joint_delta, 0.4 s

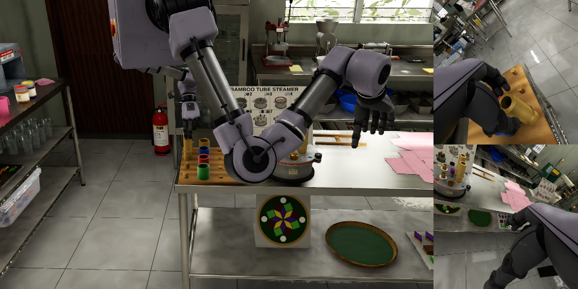R joints 11 30 122 48 -92 -12, 481 -310 413, 0 0 -100, 82 57 0, 96, tips 15 -12 123, 26 105 124, 5 106 125, -16 106 122, -40 102 103. L joints -21 49 88 86 -79 -113, 211 463 137, 0 0 -100, 18 98 0, 50, tips 15 -14 124, 23 -79 125, 5 -80 125, -11 -40 66, -27 -38 60. Torso joints 706. Base. Camera -158 -1032 806, 29 86 -43, 95 -32 0

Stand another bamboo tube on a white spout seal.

R500501500501500500500t500500500i500500500r500500500 L510485485484495492499t500500500i500500500m500501500r500500500l500500500 B500500500
